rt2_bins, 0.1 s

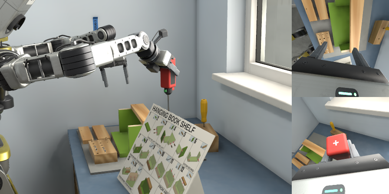R 594 -271 374, 75 31 -58, 38 -93 0, 42. L 505 26 298, 17 -1 -98, 83 -54 15, 80. Base. Camera -138 -1551 613, 43 88 -22, 89 -45 -3

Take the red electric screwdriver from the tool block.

0 132 137 128 128 127 132 182 128 129 128 128 128 129 69 128 128 125
